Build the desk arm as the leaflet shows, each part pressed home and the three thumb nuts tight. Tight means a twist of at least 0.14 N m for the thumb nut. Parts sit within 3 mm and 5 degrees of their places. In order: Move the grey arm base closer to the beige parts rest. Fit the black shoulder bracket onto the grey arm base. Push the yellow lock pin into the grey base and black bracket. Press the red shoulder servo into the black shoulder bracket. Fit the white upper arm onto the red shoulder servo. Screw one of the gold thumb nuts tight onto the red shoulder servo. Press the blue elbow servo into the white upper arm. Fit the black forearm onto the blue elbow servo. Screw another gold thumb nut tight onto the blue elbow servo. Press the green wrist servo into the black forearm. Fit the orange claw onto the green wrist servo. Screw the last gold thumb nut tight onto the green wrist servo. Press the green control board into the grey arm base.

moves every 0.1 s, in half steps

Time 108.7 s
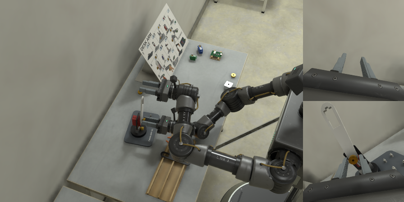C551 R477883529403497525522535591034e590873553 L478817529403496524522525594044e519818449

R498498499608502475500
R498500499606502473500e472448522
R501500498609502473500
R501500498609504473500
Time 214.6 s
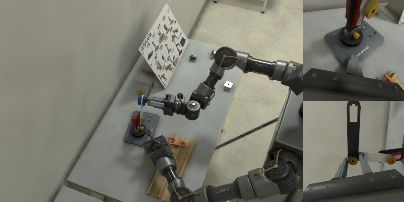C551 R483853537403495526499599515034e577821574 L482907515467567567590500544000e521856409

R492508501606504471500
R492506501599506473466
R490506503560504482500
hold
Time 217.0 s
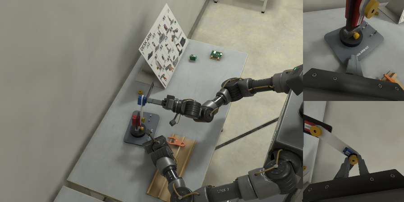C551 R483853537404497526491411455024e591872565 L482907515467567567590500544000e521856409

R490512503391496527500e525552452
R489510505390496529500e525548449
R489510505390496529500e523544445
R489510502391496527500e521540441
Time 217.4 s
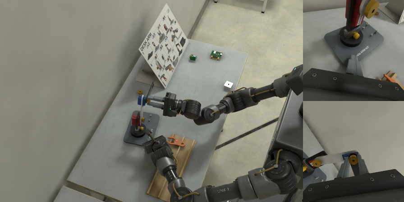C551 R483853537403497526512407534024e596883554 L482907515467567567590500544000e521856409

R489510502390496529500e522536437
R490510503390496529500e520530435
R490510503390496529500e518524431
R490510503398498524500e514518433
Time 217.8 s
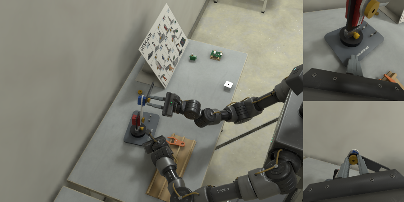C551 R483853537403496525525465590024e600889540 L482907515467567567590500544000e521856409

R489510505437500516500
hold
hold
R492510504498500499500
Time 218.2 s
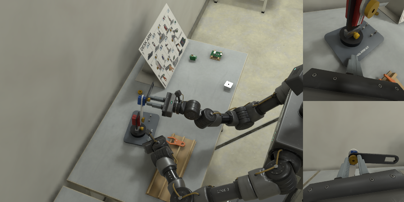C551 R483853537403496526526493596024e601890535 L482907515467567567590500544000e521856409

hold
hold
R490508503501500498510
hold
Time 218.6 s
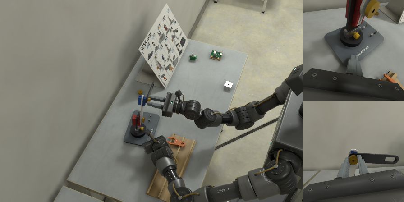C551 R483853537403496526526493596024e601890535 L482907515467567567590500544000e521856409

hold
hold
R490508503505500496500
R490506500541502488500
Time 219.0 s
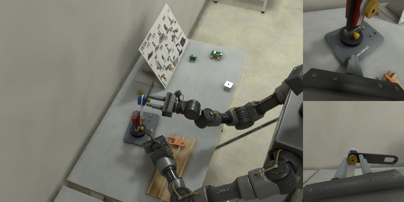C551 R483853537403496526526487596034e601890535 L482907515467567567590500544000e521856409

R493506500581504477500e487486548
R493508502596506474500
R492508504599504473500e482476561
R490506503599504473500e480472565
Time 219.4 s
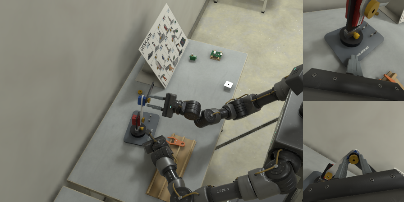C551 R483853537404496527521429567034e598887547 L482907515467567567590500544000e521856409

R490506503599504473500e480468557
R490508503599504473500e481464553
R490506503599504473500e481462550
R490506503599504473500e480460547
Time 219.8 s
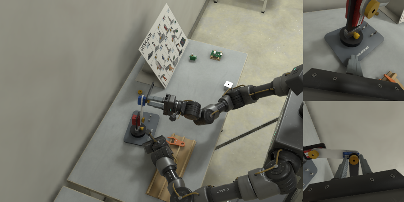C551 R483853537404495527502401489034e594879559 L482907515467567567590500544000e521856409

R490508500597504472500e480454545
R490508500600504472500e479450542
R492506501600504472500e480450537
R490506503597504472500
